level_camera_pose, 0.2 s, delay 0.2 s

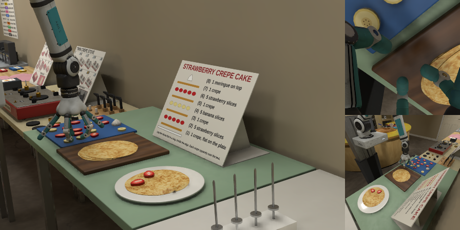R -372 503 1631, 0 100 0, 46 -1 -89, 52, tips 0 -34 134, 113 -37 129, 20 27 135, -20 28 135, -113 -37 129. Base. Camera 544, -2 26 97, 100 6 0
R407626658500600500546499411052t500500500i500500500m500500500r500500500l500500500 B500500500

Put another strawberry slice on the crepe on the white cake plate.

R393626679500600500535500406052r500500499l499500499
